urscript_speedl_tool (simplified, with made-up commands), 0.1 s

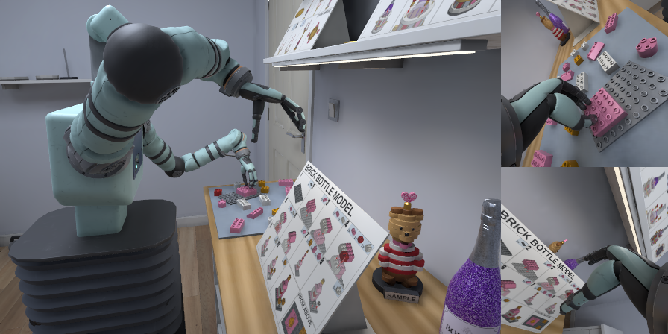R 54 120 642, 21 95 -23, 97 -24 -7, 81, tips 13 -10 103, 18 89 104, 3 89 105. L -16 450 1241, 0 100 0, -61 0 79, 20, tips 13 -23 104, 18 -56 105, 3 -56 105. Base. Camera 504, 0 29 96, 100 2 0

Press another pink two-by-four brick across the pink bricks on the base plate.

right: speedl(in_tool([0.004, 0.003, 0.000, 0.00, 0.00, 0.00]), a=5)
right: rq_move(0)
right: set_thumb([0.000, 0.000, 0.000])
right: set_index([0.000, 0.000, 0.000])
right: set_middle([0.000, 0.000, 0.000])
left: speedl(in_tool([0.093, -0.097, -0.047, 0.00, 0.00, -0.26]), a=5)
left: rq_move(131)
left: set_thumb([0.000, 0.058, 0.000])
left: set_index([0.000, -0.053, 0.000])
left: set_middle([0.000, -0.058, 0.000])
set_base([0.000, 0.000, 0.00])
